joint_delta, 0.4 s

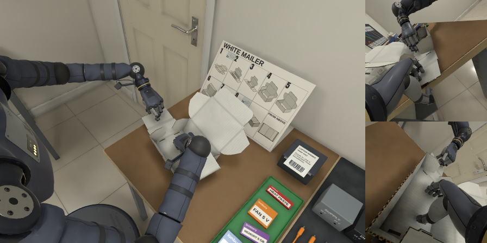R joints 31 21 -34 90 61 -75 -59, 530 -70 820, 19 1 -98, 3 100 2, 70, tips 14 4 124, 21 89 125, 4 89 125, -12 90 122, -27 89 109. L joints 39 40 -47 75 102 -68 -77, 526 178 808, 1 -22 -98, -4 97 -22, 29, tips 16 -17 107, 16 -78 108, 7 -44 73, -10 -40 65, -22 -39 59. Torso joints 704. Base. Camera 245 -478 1569, 37 55 -75, 84 -55 1

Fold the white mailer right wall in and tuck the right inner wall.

R493498502474511512473499t501501500i500500500m500500500r500500500l499503499 L504488497496496502507503t500503500i500499500m500500500r500500500l500500500 T499 B500500500
